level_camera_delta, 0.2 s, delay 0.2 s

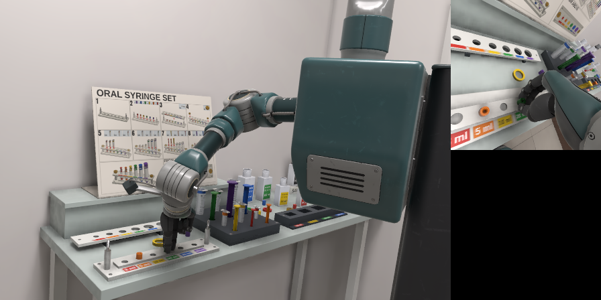R -102 380 877, -1 100 4, -4 -4 100, 2, tips 15 37 124, 24 58 125, 5 50 123, -10 43 56, -22 42 51. Base. Camera 411, 1 15 99, 100 -10 0

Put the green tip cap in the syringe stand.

R500500500500500500502t500499500i500501500m500502501r499500500l500500500
